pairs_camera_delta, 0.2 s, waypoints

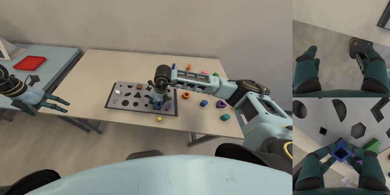R 69 35 581, 1 56 83, 79 -51 34, 22, tips 19 -19 131, 19 19 131, -19 20 130, -19 -21 130. L -436 51 442, 0 55 83, 99 -10 7, 112, tips 19 66 131, 19 -66 131, -19 -66 131, -19 66 131. Base. Camera 561, 0 -55 -83

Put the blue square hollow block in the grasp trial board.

R: position x=-3 y=+1 z=+4 rotation rx=-3.6 ry=+1.7 rz=-2.9 grip=-14 thumb thumb_x=-1 thumb_y=+9 thumb_z=-3 index index_x=+3 index_y=-15 index_z=-5 middle middle_x=+3 middle_y=-15 middle_z=-6 ring ring_x=+3 ring_y=+15 ring_z=-6 | L: position x=+0 y=+0 z=+0 rotation rx=+0.0 ry=+0.0 rz=+0.0 | base forward=-1 left=+0 turn_left=+0.0
